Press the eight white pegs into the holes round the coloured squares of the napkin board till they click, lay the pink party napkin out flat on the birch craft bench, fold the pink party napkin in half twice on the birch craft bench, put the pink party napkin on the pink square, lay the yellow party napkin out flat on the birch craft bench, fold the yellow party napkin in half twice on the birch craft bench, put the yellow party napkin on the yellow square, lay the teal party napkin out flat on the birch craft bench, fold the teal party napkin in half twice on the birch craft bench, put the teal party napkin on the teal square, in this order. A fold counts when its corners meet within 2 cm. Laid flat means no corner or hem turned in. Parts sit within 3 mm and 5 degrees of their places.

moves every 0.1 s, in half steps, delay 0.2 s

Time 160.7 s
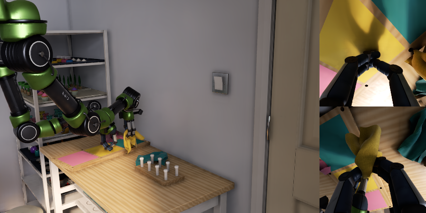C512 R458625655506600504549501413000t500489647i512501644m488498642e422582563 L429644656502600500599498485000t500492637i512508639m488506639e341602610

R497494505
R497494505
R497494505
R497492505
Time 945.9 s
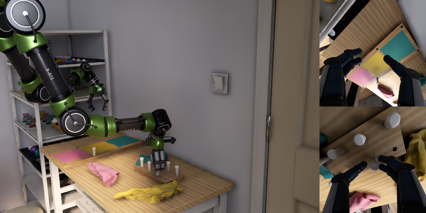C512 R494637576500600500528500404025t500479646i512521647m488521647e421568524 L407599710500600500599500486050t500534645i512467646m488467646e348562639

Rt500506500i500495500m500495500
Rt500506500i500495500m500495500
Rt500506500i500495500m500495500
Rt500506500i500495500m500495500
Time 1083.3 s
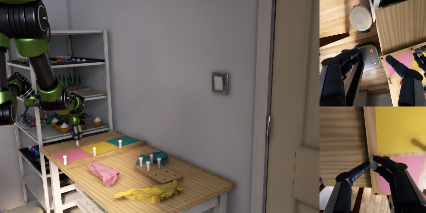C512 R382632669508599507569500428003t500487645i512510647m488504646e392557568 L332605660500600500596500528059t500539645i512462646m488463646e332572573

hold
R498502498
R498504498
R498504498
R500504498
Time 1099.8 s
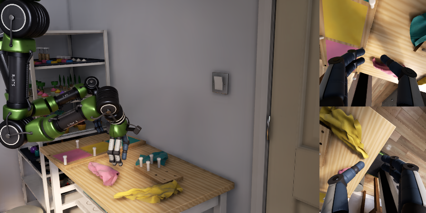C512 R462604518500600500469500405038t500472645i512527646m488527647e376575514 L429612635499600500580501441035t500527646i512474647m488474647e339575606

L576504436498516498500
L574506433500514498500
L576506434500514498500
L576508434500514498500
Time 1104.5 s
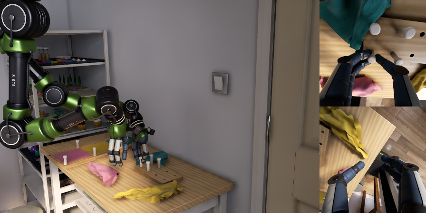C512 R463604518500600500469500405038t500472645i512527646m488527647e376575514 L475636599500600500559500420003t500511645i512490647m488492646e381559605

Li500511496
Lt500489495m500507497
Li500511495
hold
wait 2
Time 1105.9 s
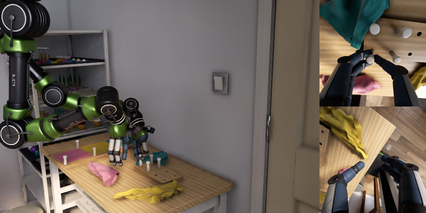C512 R463604518500600500469500405038t500472645i512527646m488527647e376575514 L475634598500600500559500420000t500507643i512491646m488496645e380559605

L498480502
hold
hold
hold
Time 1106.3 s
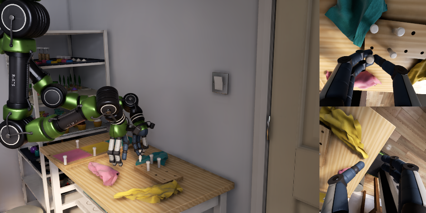C512 R463604518500600500469500405038t500472645i512527646m488527647e376575514 L475628599500600500559500420000t500507643i512491646m488496644e379560605

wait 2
L496488499t500493497i500508497m500503499
L496480499t500495498i500507498m500502500
L496482499t500496499i500506498m500501500
Lt500497499i500505498
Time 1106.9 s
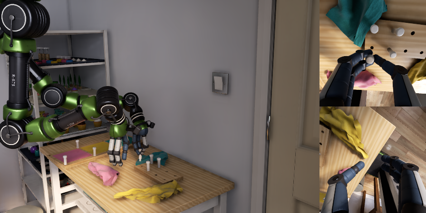C512 R463604518500600500469500405038t500472645i512527646m488527647e376575514 L475628599500600500559500420000t500507643i512491646m488496644e379560605

Lt500498499i500504498m500499500
Lt500499500i500503499m500498501
Lt500501500i500502499m500497501
Li500502500m500498501
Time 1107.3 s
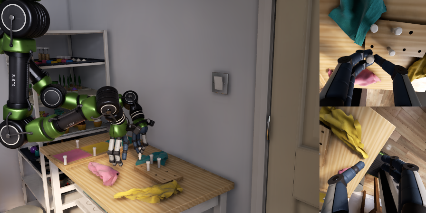C512 R463604518500600500469500405038t500472645i512527646m488527647e376575514 L475625598500600500559500419000t500508644i512491646m488496645e379560604

R496494499 L498494502
R496484499e500486500 L498482502e504482501
R498466500e500468500 L498466502t500499500i500503499m500499500e504464501
R498448500e500452500 L498448500e504450501
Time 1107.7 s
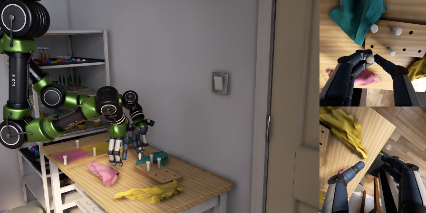C512 R462604518500600500469500405038t500472645i512527646m488527647e376575514 L475625598500600500559500420000t500509644i512490647m488495645e379560604

R498436502e504446499 L498436500e502444500
R496434501e504446499 L496434499i500502499m500499501e502444500
R496436501e502446498 L496436499m500498501e502444500
R498442500e502446500 L496440501t500500501e502444500
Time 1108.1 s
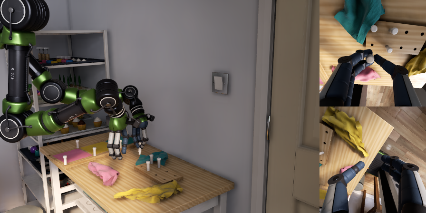C512 R463597518500600500468500405038t500472645i512527646m488527647e376568514 L475618599500600500559500420000t500509644i512490647m488496645e379554605

R498442500e502446500 L498442502e504442501
R498444500e500446500 L498444502i500501499m500498501e504442501
R496448499e498444500 L498448500e504442501
R496458501e496446501 L498458500i500502500e504444501
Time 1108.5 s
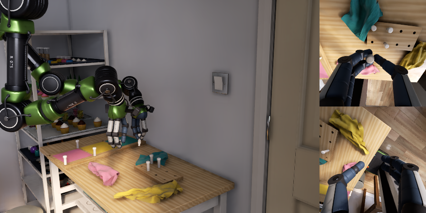C512 R463586518500600500469500405038t500472645i512527646m488527647e376559514 L475608599500600500559500420000t500509645i512490647m488495645e379545605

Lt500501500i500501500m500496501
hold
R498496500 Li500502500m500499501
Lt500501500i500501499m500496501
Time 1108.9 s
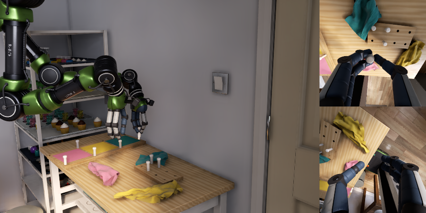C512 R462579518500600500469500405038t500472645i512527646m488527647e376550514 L475601599500600500559500419000t500509645i512490647m488495645e379536605

Lm500495501
R496498501 Lm500494501
R496500501
Li500503499m500495502
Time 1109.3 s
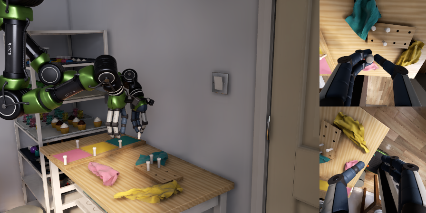C512 R463579518500600500469500405038t500472645i512527646m488527647e376550514 L475601599500600500559500420002t500510645i512489647m488493646e379535605

hold
Li500504499
Lm500496502
Li500505499
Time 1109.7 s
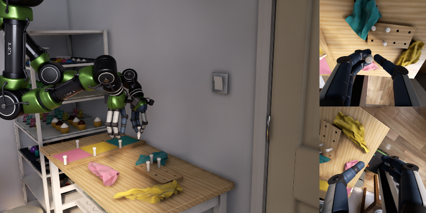C512 R462579518500600500469500405038t500472645i512527646m488527647e375550514 L475601599500600500559500420004t500511645i512488647m488491646e379535604

Lm500496502
Li500505498
Li500505498
hold
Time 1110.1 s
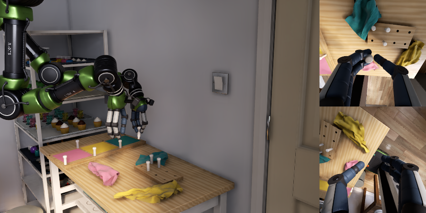C512 R462579518500600500469500405038t500472645i512527646m488527647e375550514 L475601599500600500559500420004t500511645i512489647m488490647e379535605

Li500502499m500499500
hold
Li500498501m500502499
Li500497501m500503499
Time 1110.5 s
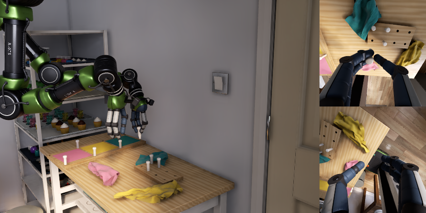C512 R462579518500600500469500405038t500472645i512527646m488527647e375550514 L475601599500600500559500420003t500511645i512494645m488486648e379535605

Li500496501m500504499
Li500496501
Li500496501m500504498
Li500496501m500504498
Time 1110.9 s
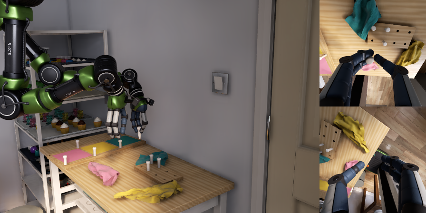C512 R462579518500600500469500405038t500472645i512527646m488527647e375550514 L475601599500600500559500420003t500511645i512494646m488487648e379535605

Li500496501m500504498
Li500496502m500504499
Li500496502
Li500496502
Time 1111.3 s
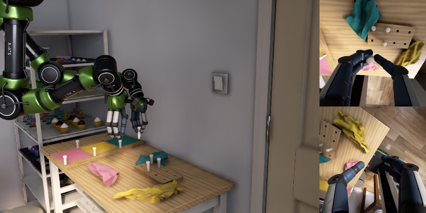C512 R462579518500600500469500405038t500472645i512527646m488527647e375550514 L475601599500600500559500420003t500511645i512492646m488489647e379535605

hold
hold
hold
Li500501499
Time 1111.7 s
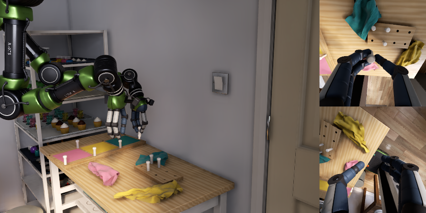C512 R462579518500600500469500405038t500472645i512527646m488527647e375550514 L475601599500600500559500420004t500511645i512487648m488492646e379535605

Lt500495500i500503499m500504500
hold
Lt500498499i500504499m500501500
Lt500496497i500508497m500502498
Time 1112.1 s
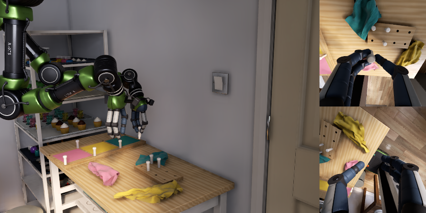C512 R462579518500600500469500405038t500472645i512527646m488527647e375550514 L475601599500600500559500420003t500511645i512487647m488493646e379535605

Lt500493496i500510496m500504497
hold
Lt500495498i500507497m500502499
hold
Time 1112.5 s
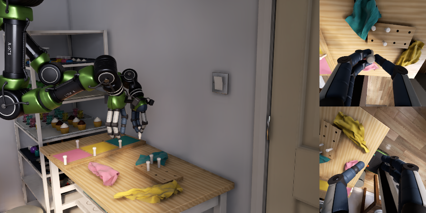C512 R462579518500600500469500405038t500472645i512527646m488527647e375550514 L475601599500600500559500420001t500509645i512489647m488494645e379535605

Lm500499501
hold
hold
L480502510
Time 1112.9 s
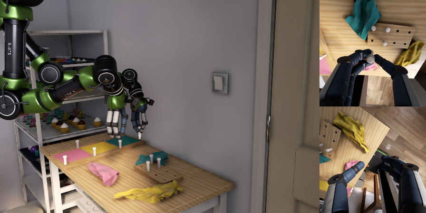C512 R462579518500600500469500405038t500472645i512527646m488527647e375550514 L475601599500600500559500420000t500509645i512488647m488496645e379535605

L461504521
L437508532
L419510539500498500500
L409512545
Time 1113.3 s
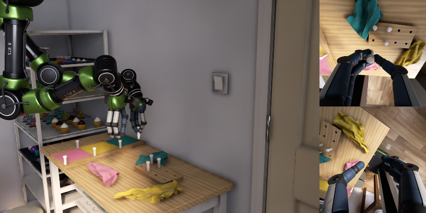C512 R462579518500600500469500405038t500472645i512527646m488527647e375550514 L473601600500600500559500420000t500509645i512488647m488495645e377537605

L405512546t500495498i500508497m500501500
L407512547t500494498i500509497
R498498500 L408512545t500493497i500510496m500502499
L408512545500498502500
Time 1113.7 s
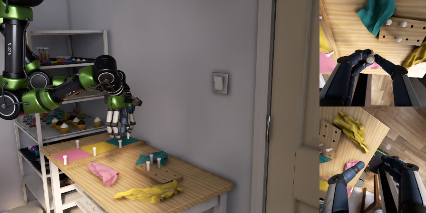C512 R462579518500600500469500405038t500472645i512527646m488527647e375550514 L459603607501600500560500420000t500509645i512488647m488495645e363544606

L407512547
L407514549t500495498i500509497
L407514547t500494498i500510497m500501500
L405514546t500495498i500509497
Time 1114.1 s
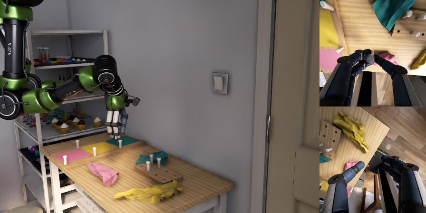C512 R462579518500600500469500405038t500472645i512527646m488527647e375550514 L444605614500600500561500420000t500508644i512488647m488496645e350548606

L405512548500498500500t500496498m500499500
L405512548m500499500
L405512548
L405512546
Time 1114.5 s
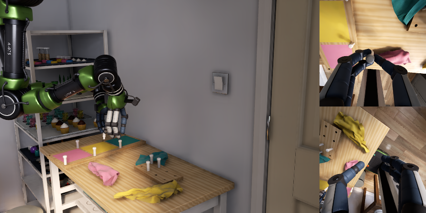C512 R462579518500600500469500405038t500472645i512527646m488527647e376550514 L428607622500600500561499421000t500508645i512488648m488496645e337551604

L405514546t500495498m500501500
L405514546502498502500t500494498i500510496
L406514544m500502500
L405514538502498500500
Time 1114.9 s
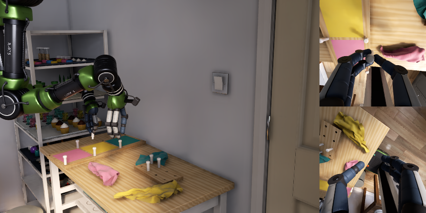C512 R462579518500600500469500405038t500472645i512527646m488527647e376550514 L413610631501600499561499421000t500508644i512489648m488496645e327551600

L402516530502498498500t500494497
L400516519505496497500
L398516510507496497500
L397518506507496497500t500494497i500509496m500502498
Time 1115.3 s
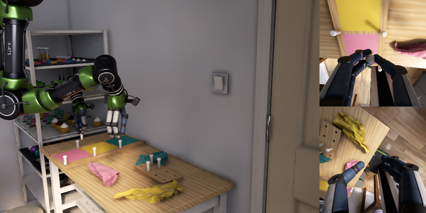C512 R462579518500600500469500405038t500472645i512527646m488527647e376550514 L397612637501600500563499422000t500508645i512489647m488496645e321551594

L397520504507496497500
L397522504507494495500
L395522506507494495500
L397522506507496495500
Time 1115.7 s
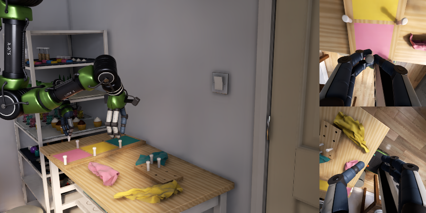C512 R462579518500600500469500405038t500472645i512527646m488527647e376550514 L380615639503600503564500423000t500507644i512489647m488497644e314549583

L399526506507496497500
L411540505507496497500
L434542505
L461532502
